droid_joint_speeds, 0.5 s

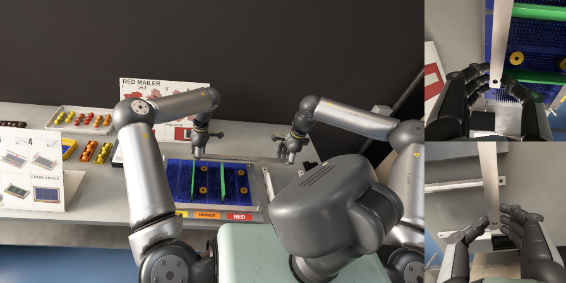R joints 119 28 -121 88 -74 24 149, 599 -202 88, 3 -1 -100, 100 -3 3, 16, tips 0 -19 145, 23 16 146, 0 15 147, -23 15 146. L joints 116 25 -120 84 -74 24 146, 608 181 79, 2 0 -100, -100 1 -2, 17, tips 0 18 144, 23 -16 146, 0 -16 146, -23 -15 146. Torso joints 669. Base. Camera -83 214 806, 73 -9 -68, -2 -99 11

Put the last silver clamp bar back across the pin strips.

[-0.13, -0.59, 0.07, -0.49, 0.01, 0.14, 0.14, 0.99, 0.000, 0.000, 0.000, 0.000, 0.000, 0.000, 0.000, 0.000, 0.000, 0.000, 0.000, 0.000, 0.03, 0.23, -0.23, -0.27, 0.01, 0.07, -0.53, 0.99, 0.000, 0.000, 0.000, 0.000, 0.000, 0.000, 0.000, 0.000, 0.000, 0.000, 0.000, 0.000, 0.000, 0.000, 0.000, 0.000]
